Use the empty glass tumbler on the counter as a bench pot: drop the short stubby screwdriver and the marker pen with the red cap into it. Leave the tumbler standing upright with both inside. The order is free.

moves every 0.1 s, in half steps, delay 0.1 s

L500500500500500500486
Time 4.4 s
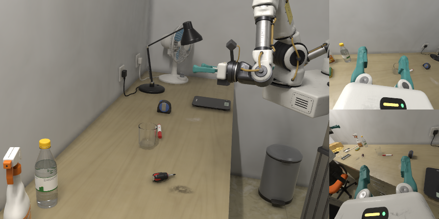C521 R625600683407507463463498593072e731551676 L531570530409507540540513591072e585504556

L494514500502494494500
L482536502503486486500
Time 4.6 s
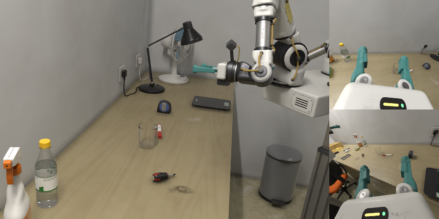C521 R625600684407507463462498593072e731551676 L531571530408507539540512591072e585504556

L476556502503480480500
L476572502504476476500
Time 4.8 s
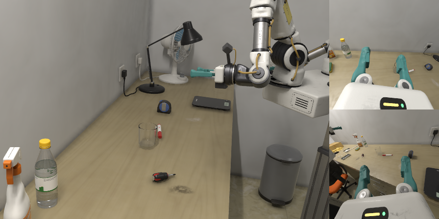C521 R625600684407507463463498593072e731551676 L529576530407513534535509593058e584504557

L478578503505474474500
R503498499 L478582501505472474500
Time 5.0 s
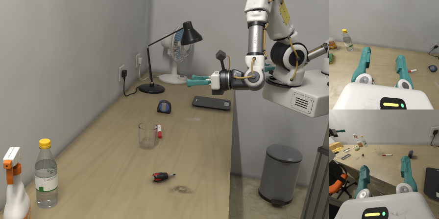C521 R625600684407507463463498593072e731551676 L526584530406520526527504596058e581506558

L482582502506472472500
L485582501504472472500
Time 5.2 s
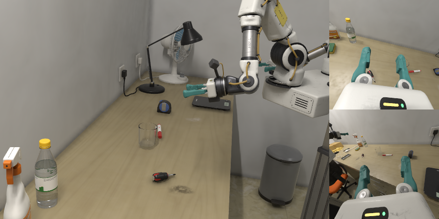C521 R625600683407507463463498593072e731551676 L524591530406527519520501598058e577508559

L485582501504472472500
L487582502504472472500
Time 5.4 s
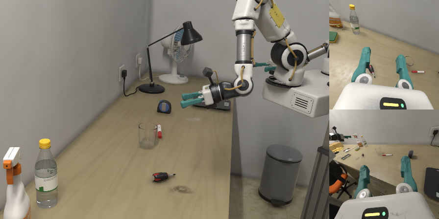C521 R625600683407507463463498593072e731551676 L521602531408538508508497600058e573511561

L489582500506472472500e471528517
L489584500506470472500e469530515
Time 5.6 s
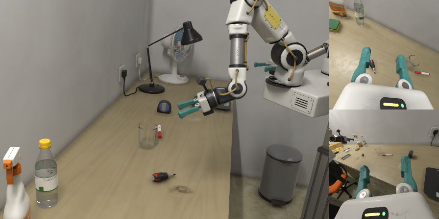C521 R625600683407507463463498593072e731551676 L520609531411545502500495600058e569514563

L489582500504470472500
L492580499504472472500
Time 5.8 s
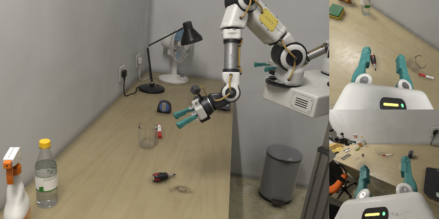C521 R625600684407507463463498593072e731551676 L519618531416554494489494599058e566518564

L494582500505472474500
L496582501505472474500
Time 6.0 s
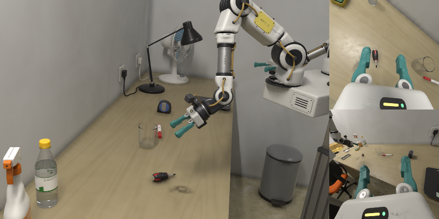C521 R625600684407507463463498593072e731551676 L517627531423562487478494597058e562522566

L496582501504472472500
L497578501506474472500e476546513
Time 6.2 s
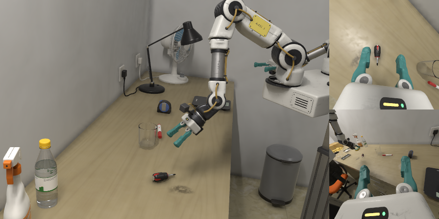C521 R625600684407507463463498593072e731551676 L516637531431570480468494594058e559528569

L500570500504476476500e480544508
L503562499503478480500e483540511
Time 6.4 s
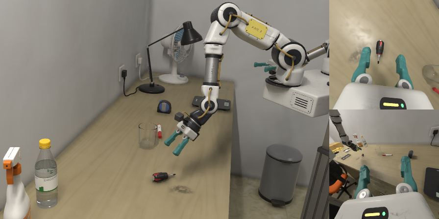C521 R625600684407507463463498593072e731551676 L516648531443578475456497590058e556533570

L503540499503486486500
L502516501501494492500
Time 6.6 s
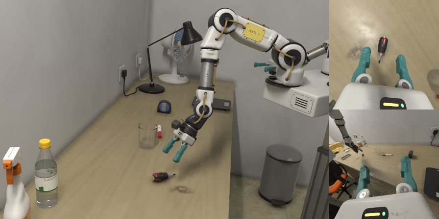C521 R625600684407507463463498593072e731551676 L516654531450582472449499586058e554538571

hold
hold
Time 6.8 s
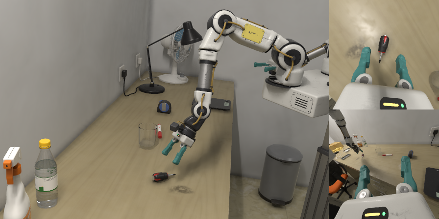C521 R625600684407507463463498593072e731551676 L516655531452583471448500586058e553539571

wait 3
L503498497
hold
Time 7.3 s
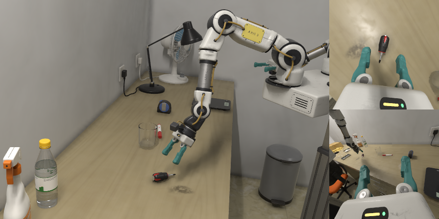C521 R625600684407507463463498593072e731551676 L516655531453583471448500586058e553539572

hold
L501502498
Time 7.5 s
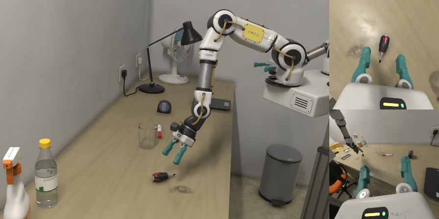C521 R625600684407507463462498593072e731551676 L516655531453583471448500586058e553539571

L491524495
L482548490501500503500
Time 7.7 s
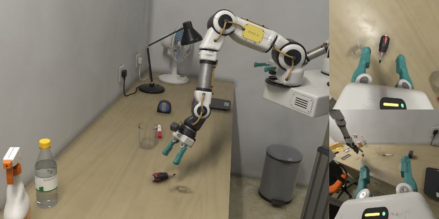C521 R625600684407507463463498593072e731551676 L516655531452583471448500586058e553539571

L481558489
L486560491
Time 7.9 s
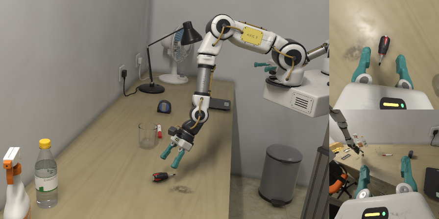C521 R625600684407507463463498593072e731551676 L514661530452583471448500586058e552545570

L493550495
L497538497e496538492
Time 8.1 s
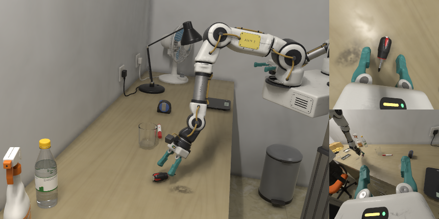C521 R625600683407507463463498593072e731551676 L512667529452583471448500586058e550552570

L501520498
hold
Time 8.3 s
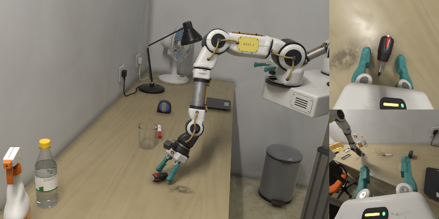C521 R625600684407507463463498593072e731551676 L511672528452583471448499586058e550556569

hold
L502498501500500500460
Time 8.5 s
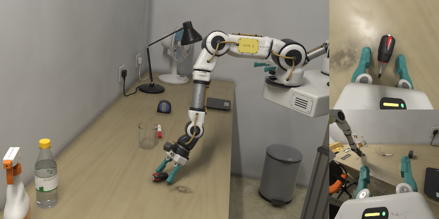C521 R625600684407507463462498593072e731551676 L511673528452583471448500586058e550557569

L502498501500500500460
L501498498500500500460
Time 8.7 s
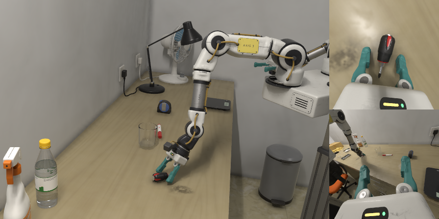C521 R625600684407507463463498593072e731551676 L511673529452583471448500586058e550557569

L501498498
L503498499500500500460
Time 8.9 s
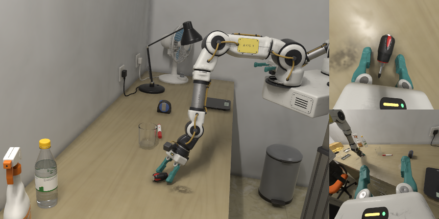C521 R625600684407507463462498593072e731551676 L511673528452583471448500586046e550557569

L503498499500500500466
hold
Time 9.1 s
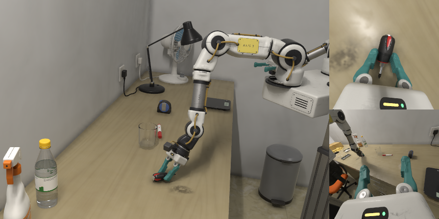C521 R625600684407507463462498593072e731551676 L512673528452583471448500586026e550557569

hold
L502492501
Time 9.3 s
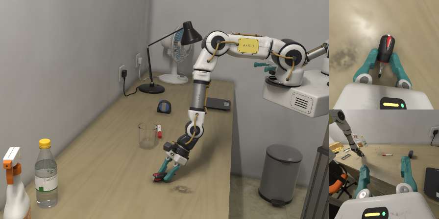C521 R625600684407507463462498593072e731551676 L511673528452583471448500586026e550557569

L501464503
L499434508
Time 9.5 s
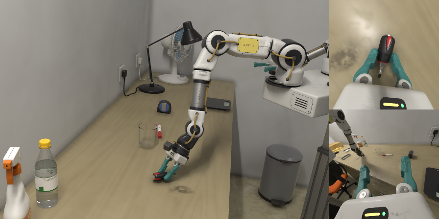C521 R625600684407507463463498593072e731551676 L511672528452583471448500586025e550557569

L495418520
L493420527
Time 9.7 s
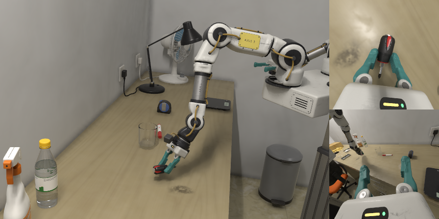C521 R625600683407507463462498593072e731551676 L511663530452583471448500586025e550550570

L496448518
hold
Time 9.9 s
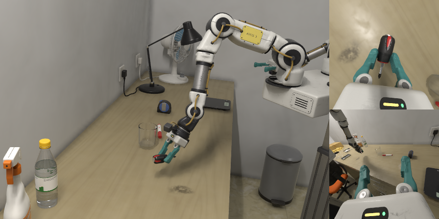C521 R625600684407507463463498593072e731551676 L510655533452583471448500586025e552542573

R501498498
hold
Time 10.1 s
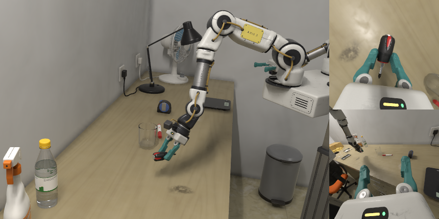C521 R625600684407507463462498593072e731551676 L510655533452583471448500586025e553540574

L502496501502498501500
L499486508508490501500
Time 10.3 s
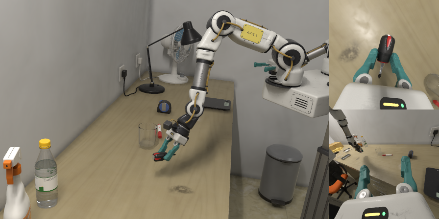C521 R625600684407507463462498593072e731551676 L510655533452583471448500586025e553540574

L496478518516480502500
L496476524523474502500
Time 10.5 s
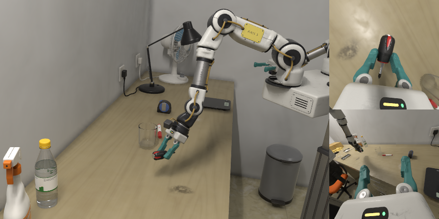C521 R625600684407507463462498593072e731551676 L510653535453584472444496583025e553539573

L495476526525472500500
L494476528525474500500
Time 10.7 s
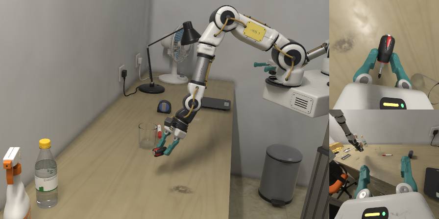C521 R625600684407507463462498593072e731551676 L509651537455586475435488575025e555535572

L492476529527472501500
L492478529527472503500
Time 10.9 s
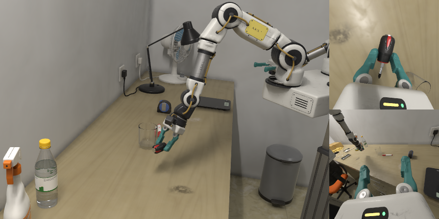C521 R625600684407507463462498593072e731551676 L508648541458588479428481567025e556532569

L493480532525472502500
L493480533525472500500
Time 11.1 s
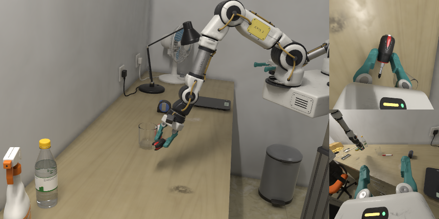C521 R625600684407507463462498593072e731551676 L507647543458589482423476559025e558529567

L491480533527472501500
L491482533527472501500
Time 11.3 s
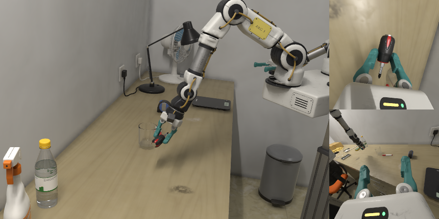C521 R625600684407507463462498593072e731551676 L506644548460591487416470545025e559527565

L493484533525472500500
L493486533525472500500
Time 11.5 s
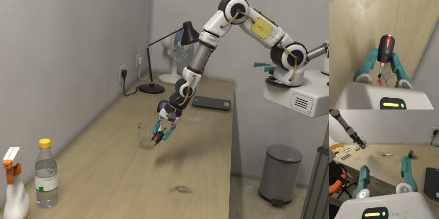C521 R625600684407507463462498593072e731551676 L505643552461592492412466532025e560526563

L492486535525472502500
L492486535525472502500
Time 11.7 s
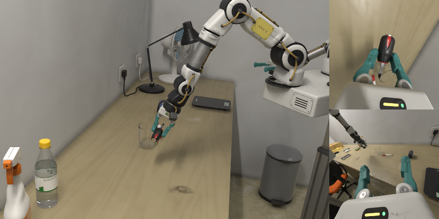C521 R625600684407507463462498593072e731551676 L504641555461592496409463519025e561525562

L492486535527472501500
L492488535527472501500
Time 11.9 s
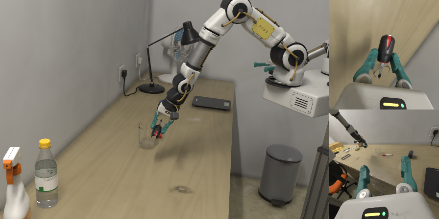C521 R625600684407507463462498593072e731551676 L503640559461592501408461505025e562524561

L490488535525472502500
L490488535525472502500
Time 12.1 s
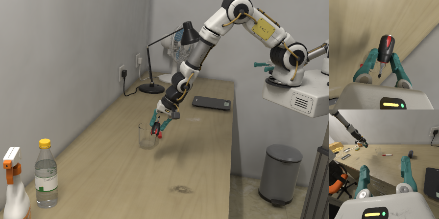C521 R625600684407507463462498593072e731551676 L502639562461592504408461495025e562524559

L490490535525472502500
L490492535527472503500
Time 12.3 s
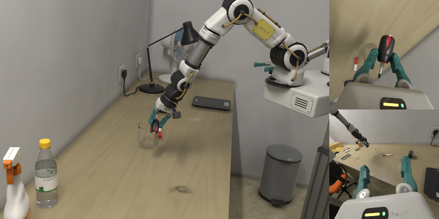C521 R625600684407507463462498593072e731551676 L500638567459591509410462478025e562524558

L492492535527474501500
L492492535525474500500
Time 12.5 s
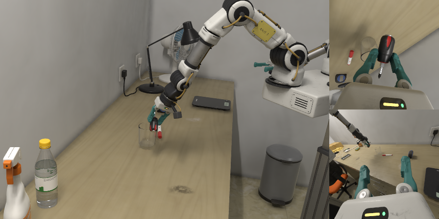C521 R625600684407507463462498593072e731551676 L499637571457589514414464464025e562525556

L489492537525472502500
L489494537525472502500
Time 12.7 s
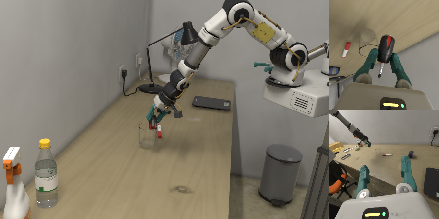C521 R625600684407507463462498593072e731551676 L498637576455588517418468453025e562525554

L492496535525472500500
L491496537527472503500e497526465
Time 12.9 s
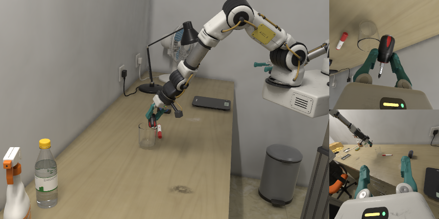C521 R625600684407507463462498593072e731551676 L496636580453586520424472441025e562527552

L490498535527472503500e498532459
L490498535527472503500e496536463
